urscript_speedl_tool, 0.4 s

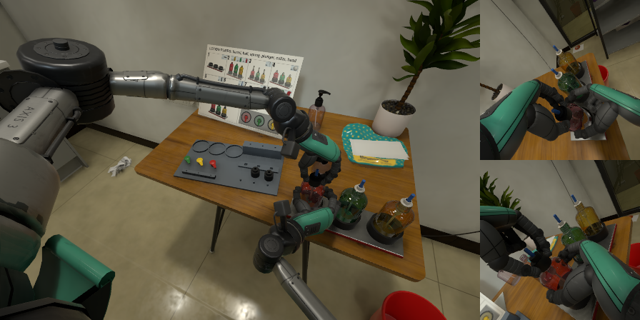R 168 464 334, 17 25 95, 98 0 -18, 54, tips 15 8 124, 24 77 125, 6 79 125, -10 43 55, -22 42 50. L 165 411 337, 1 100 0, -100 1 9, 22, tips 15 -26 124, 24 -64 126, 7 -63 125, -10 -42 56, -22 -41 51. Base. Head 27 39. Camera 1302, -4 71 71, 100 5 0

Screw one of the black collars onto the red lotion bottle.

speedl(in_tool([0.000, 0.000, 0.000, 0.00, 0.00, 0.00]), a=5) # right
rq_move(150) # right
set_thumb([0.000, 0.000, 0.000]) # right
set_index([0.000, 0.000, 0.000]) # right
set_middle([0.000, 0.000, 0.000]) # right
set_ring([0.000, 0.000, 0.000]) # right
set_little([0.000, 0.000, 0.000]) # right
speedl(in_tool([-0.001, -0.004, 0.001, -0.01, 0.02, 1.72]), a=5) # left
rq_move(236) # left
set_thumb([0.000, 0.000, 0.000]) # left
set_index([0.000, 0.000, 0.000]) # left
set_middle([0.000, 0.000, 0.000]) # left
set_ring([0.000, 0.000, 0.000]) # left
set_little([0.000, 0.000, 0.000]) # left
set_base([0.000, 0.000, 0.000])
set_head([0.00, 0.00])
